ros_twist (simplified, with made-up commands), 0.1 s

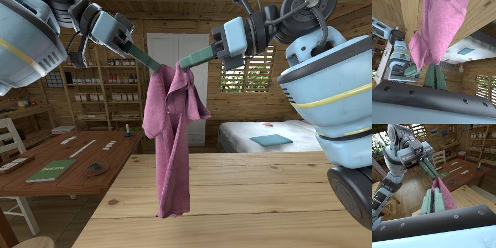R 560 -1 1354, 31 90 -31, 94 -33 0, 6. L 591 77 1351, 20 -80 -56, 97 24 0, 2. Base. Head 0 18. Camera 219 0 1322, 95 0 -31, 0 -100 0

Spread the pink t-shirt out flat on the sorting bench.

right_twist: {linear: {x: -0.029, y: -0.088, z: -0.110}, angular: {x: 0.04, y: 0.01, z: 0.07}}
right_gripper: {position: 0.007}
left_twist: {linear: {x: 0.000, y: 0.000, z: 0.000}, angular: {x: 0.00, y: 0.00, z: 0.00}}
left_gripper: {position: 0.005}
cmd_vel: {linear: {x: 0.000, y: 0.000}, angular: {z: 0.00}}
head: {pan: 0.00, tilt: 0.00}
